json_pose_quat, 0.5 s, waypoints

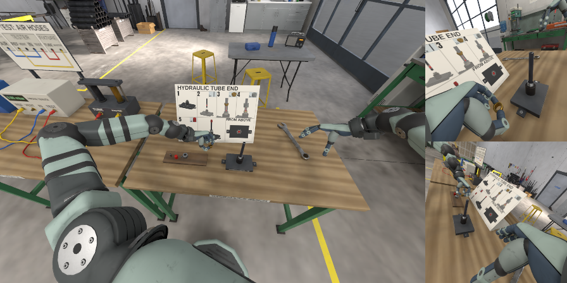R 594 -162 200, -34 24 -91, 57 82 0, 81, tips 13 -10 103, 18 89 104, 3 89 105, -11 90 102. L 488 214 100, -7 -57 -82, -99 14 -1, 7, tips 14 -25 90, 15 -51 91, 5 -38 54, -8 -35 49. Base. Head 25 49. Camera 125 34 613, 59 28 -76, 43 -90 0
{"right": {"position": [0.594, -0.162, 0.200], "rotation": [0.204, -0.291, -0.932, -0.065], "gripper": 0.081, "thumb": [0.013, -0.010, 0.103], "index": [0.018, 0.089, 0.104], "middle": [0.003, 0.089, 0.105], "ring": [-0.011, 0.090, 0.102]}, "left": {"position": [0.488, 0.214, 0.100], "rotation": [0.225, 0.625, -0.719, 0.204], "gripper": 0.007, "thumb": [0.014, -0.025, 0.090], "index": [0.015, -0.051, 0.091], "middle": [0.005, -0.038, 0.054], "ring": [-0.008, -0.035, 0.049]}, "base": [0.000, 0.000, 0.000], "head": [0.442, 0.859]}

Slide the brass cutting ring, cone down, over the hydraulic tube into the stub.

{"right": {"position": [0.594, -0.162, 0.201]}, "left": {"position": [0.524, 0.137, 0.169], "rotation": [0.276, 0.646, -0.656, 0.276], "gripper": 0.000, "thumb": [0.015, -0.028, 0.089], "index": [0.016, -0.048, 0.090], "ring": [-0.008, -0.035, 0.048]}}
